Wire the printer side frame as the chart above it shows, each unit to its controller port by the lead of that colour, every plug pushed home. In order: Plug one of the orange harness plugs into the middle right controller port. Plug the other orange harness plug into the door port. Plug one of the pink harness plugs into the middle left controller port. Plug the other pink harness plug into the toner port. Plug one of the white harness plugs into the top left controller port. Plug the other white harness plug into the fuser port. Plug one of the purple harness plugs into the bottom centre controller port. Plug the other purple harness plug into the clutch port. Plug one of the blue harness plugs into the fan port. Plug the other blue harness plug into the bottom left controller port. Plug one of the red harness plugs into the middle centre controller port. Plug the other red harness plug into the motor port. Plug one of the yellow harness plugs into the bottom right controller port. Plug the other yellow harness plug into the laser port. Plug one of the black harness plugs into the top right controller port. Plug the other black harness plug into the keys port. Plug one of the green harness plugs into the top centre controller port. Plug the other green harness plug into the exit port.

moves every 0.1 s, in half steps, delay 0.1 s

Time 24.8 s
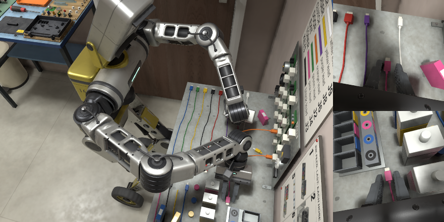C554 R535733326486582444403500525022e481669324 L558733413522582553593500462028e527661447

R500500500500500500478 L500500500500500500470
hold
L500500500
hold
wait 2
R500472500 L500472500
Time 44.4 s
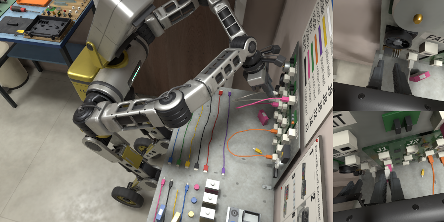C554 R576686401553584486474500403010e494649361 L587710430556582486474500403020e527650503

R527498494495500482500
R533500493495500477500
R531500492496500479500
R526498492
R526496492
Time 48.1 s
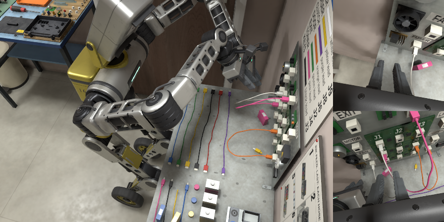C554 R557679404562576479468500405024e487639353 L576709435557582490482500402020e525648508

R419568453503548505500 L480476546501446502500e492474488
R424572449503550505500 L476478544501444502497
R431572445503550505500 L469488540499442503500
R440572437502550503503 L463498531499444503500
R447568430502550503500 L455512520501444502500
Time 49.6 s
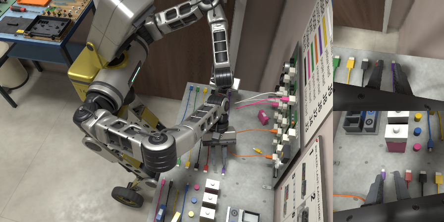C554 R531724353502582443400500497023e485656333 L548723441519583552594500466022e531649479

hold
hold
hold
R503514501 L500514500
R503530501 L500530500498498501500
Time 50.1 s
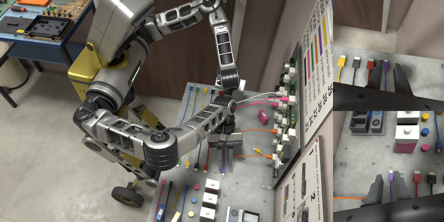C554 R535724352502582443400500497023e486657334 L552723440519583552594500466022e531650477

R502542499 L499542498498496501500
R501544497500502500500 L499544498
R501532497 L497534499
R499518498 L499520498
R500506500 L499508498499498498500
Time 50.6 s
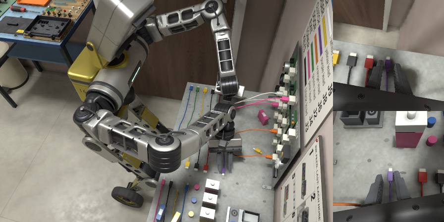C554 R535733352501582443400500498023e487662334 L551733440517584552595501468022e533655476

hold
L500500500500500500500
R500502500500500500491 L500500500500500500491
R498502501
hold
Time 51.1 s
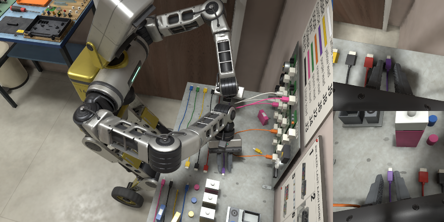C554 R535733352501582443400500498023e488662334 L551734439517584551595500468022e533656475

R498500501 L501500502
hold
hold
L500500500
R500500500500500500503
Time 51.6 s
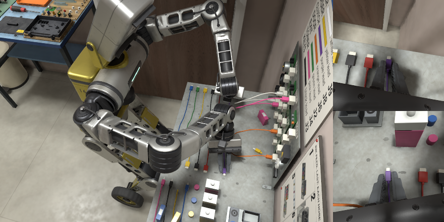C554 R535733352501582443400500497014e488662334 L551733440517584551595500469013e533656476

R500500500500500500503
R500500500500500500486 L500500500500500500487
hold
hold
hold
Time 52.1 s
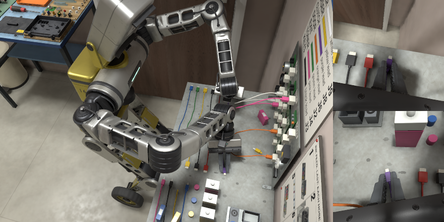C554 R535733352501582443400500498010e488662334 L551733440517584551595500468010e533656476

hold
hold
R500472500 L500470500
R498444501500498500500 L497442499500502500500
R485440503500490500500 L479434501500514500500e484454515
R475454502500478500500 L466440499503526501500
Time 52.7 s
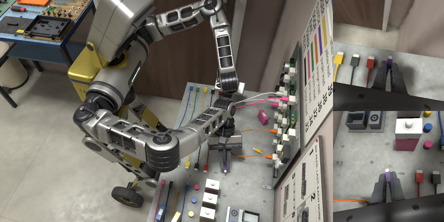C554 R535726352503582443400500496010e486659334 L551726440518584551594499467010e532652477

R494462499500464500500 L480440484502542499500
R524464494500454500500 L502438470500552500500
R542466494498450501500 L513438458501558502500
R547466498500448500500 L515438450501560502500
R547466503500448500500 L513440444500560500500
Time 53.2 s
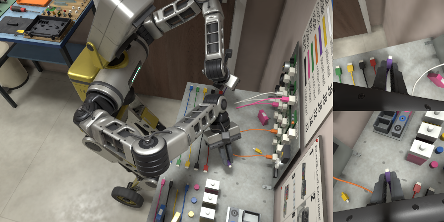C554 R537717351521582447407500464010e480653328 L548711434536584541575500434010e527642480

R548464504500448500500e480482487 L513440439499560498500
R550464508499450498500 L511438436499560498500
R550464510500450500500 L509436430500560500500
R549466513500448500500 L504438426500560500500
R549466516502448499500 L501440425502560499500e488484493
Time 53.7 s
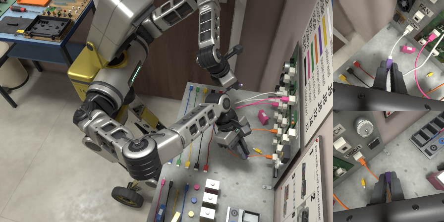C554 R551706353544582464437500422010e475649325 L551693415553584513523500403010e524636480

R548468519502448499500 L498444425499562498500e491486494
R545470518500450500500 L502456427499558498500
R539482513499464498500 L524506439500542500500
R532492505499480498500 L549562451500522500500
R523500502 L563596461500510500500
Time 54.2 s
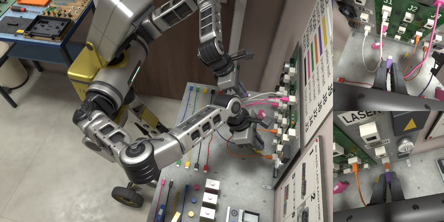C554 R563700357555582484473500404010e474651323 L554686397554584487477500403010e524635477

R512502500 L565604467
R506502498500500500500 L561598472
R506500498 L557590474
R506500498 L547574481
L535556487
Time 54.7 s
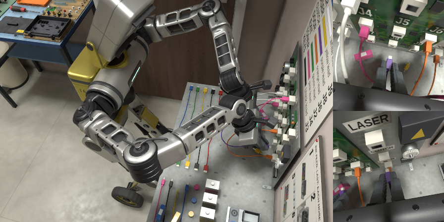C554 R566700357556582486475500403010e475652324 L570711389553584486474500403010e530650467

R502500499 L519530492
hold
hold
hold
hold
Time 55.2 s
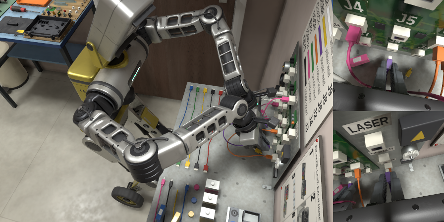C554 R566700357556582485475500403010e476652324 L574716387553583486474500403010e531655465

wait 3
R511500498 L509502496
R519498497 L517502494
R521500496 L519502492
R516500495 L516500495
R514500496 L514500496
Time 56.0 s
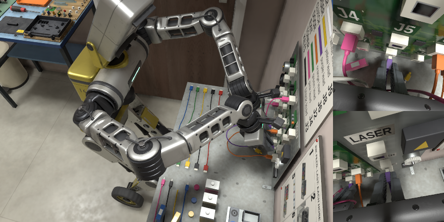C554 R570700356555582486475500403010e477652326 L577716386553583486474500403010e531657463

R516500495 L516500495
R518500495 L518500495499500498500
R518500495 L520500494
R517500494
R516500495 L516500495
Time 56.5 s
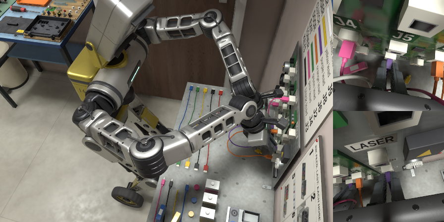C554 R571700355554583486475500403010e479653328 L578716386553584487475500403010e531658462

L516500495498500497500
hold
hold
R508500497 L508500497
R502500499499500496514 L503500498498500497515
R499500498501500497510 L502500499498500497510
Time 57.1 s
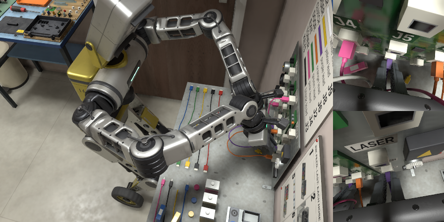C554 R571700355554583486475500403010e479653328 L578716386553584487475500403010e531658461

hold
hold
R498496501499500498500 L498496501
R486480504 L486478504
R473466506 L472452509
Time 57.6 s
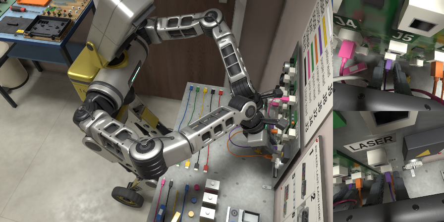C554 R571699355555582486475500403020e479653327 L579716385554583486475500403020e531657462

R467470507 L454424518
R468486506 L441408527
R469502504 L433402529501500502500e477434539
R464510504 L433404529
R447522499500508500500 L439418538501492502500
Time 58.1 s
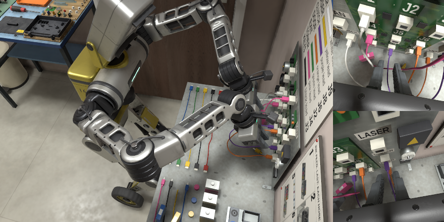C554 R564694357556582485475500403020e474650324 L566696391554583486475500403020e528644470

R430534495501520502500 L446442552500480500504
R425538487501536502500e476490485 L455482570500464500500
R425534480500550500505 L464520583501450502500
R425528477500556500500 L467544588501444502500
R425528477501558502497 L464552588502442499500
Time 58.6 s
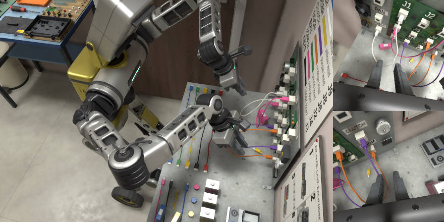C554 R546702355551582473452500412025e468648319 L553686406556583499498499400024e523635479

R423526481499558503500 L459554587502442499500
R421528489498558501500 L454554580500442500503e497498507
R417526497500558500500 L448552577500442500500
R410526501500558500500 L441552574503442501495
R407526511501558502500e515494516 L432552568501444502500
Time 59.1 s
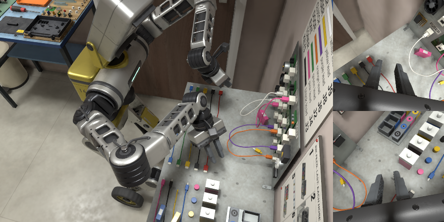C554 R525709351530582451414501448022e469648320 L541700428550582527549499413027e523635482

R405526519501558502500e518482527 L428552561500444500500
R404526529501560502500e522476533 L425552556502442499500
R404526536501558502500e526488533 L421552551503442501500
R410526542501556502500e530502531 L421548544501446502500
R420528543501550502500 L425546535500452500500
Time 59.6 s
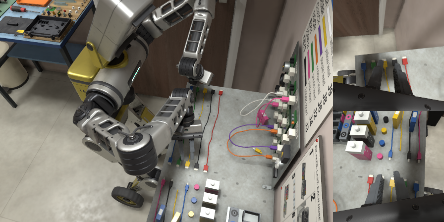C554 R500716357501582443400501499022e473644326 L522713445530582549586500449022e525638480

R443532533500536500500 L446542523500466500500
R465534520501520502500 L470540512500480500500
R485522510501510502500 L487524506
L496508501
hold
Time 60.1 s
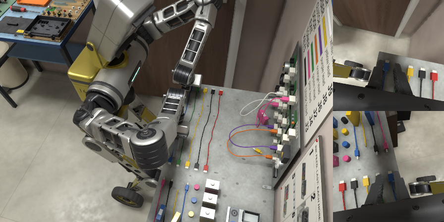C554 R487723364485582445404500527022e479648331 L510724451516582556596500473022e528642477

hold
L502500499500498500500
hold
R500508500 L500508500
R500522500 L502520499e503506491
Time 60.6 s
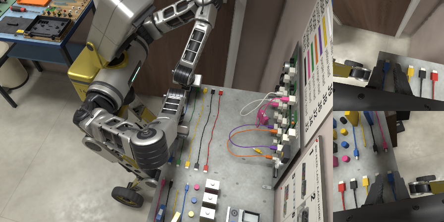C554 R487723364484582445404500527022e479648331 L510724451515582556597500474022e528642477

R500534500 L502532499500500500503e506512487
R500542500500498500500 L500540500e509520485
R500538500 L500538500498500501495
R500526500 L499524498
R500512500 L499516498
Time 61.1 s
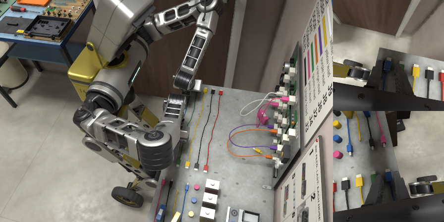C554 R487732364485582445403500526022e483653332 L510731450515582556597500474024e529646473

R502504499
hold
L500500500500500500500
R500500500500500500478 L500498500500500500480
hold
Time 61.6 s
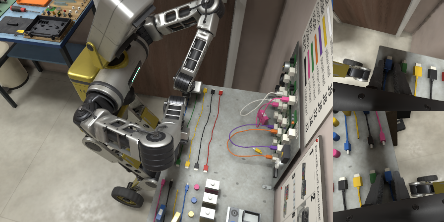C554 R487733364485582445403500526022e483654332 L510733450515582555597500474020e530648473

hold
hold
hold
hold
hold
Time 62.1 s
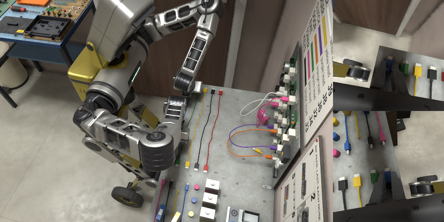C554 R487733364485582445403500526012e483654332 L510733450515582555597500474012e530647473

hold
hold
hold
hold
hold
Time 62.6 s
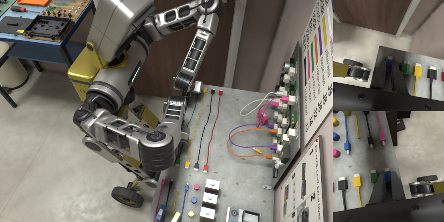C554 R487733364485582445403500526012e483654332 L510733450515582555597500474012e530647473

hold
R500472500 L500472500
R504444502500496500500 L504444502500502500500
R525436512500480500500 L532426512500518500500
R551446524500464500500 L567422523500538500500
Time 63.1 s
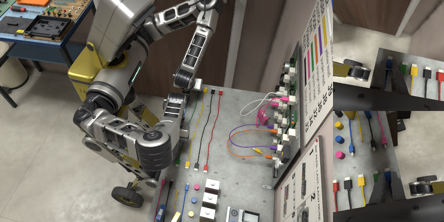C554 R487729364485582445403500526012e481650331 L511729450515582555597500474012e528644476

R571460532500450500500e509474532 L591426526500550500500
R580472538500444500500e514480536 L598434522502556499500
R584478548499442498500 L598440515502558499500
R585482557499440498500 L598444508502560499500e471496576
R589486566500440500500 L597448501502560499500e473500568
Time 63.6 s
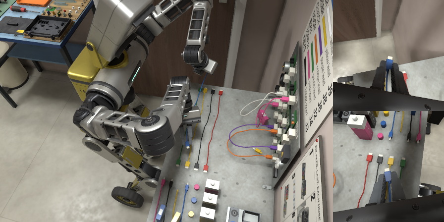C554 R505717373510582444402500482012e484644339 L533709456537582543576500435012e522638499

R591490570500440500500 L595450493501560497500
R594496575502440499500 L597454487500560500500
R595500579502440499500 L597456484500560500500
R598500584502440499500 L596458483499560498500
R600502587502440499500 L593462482501560497500
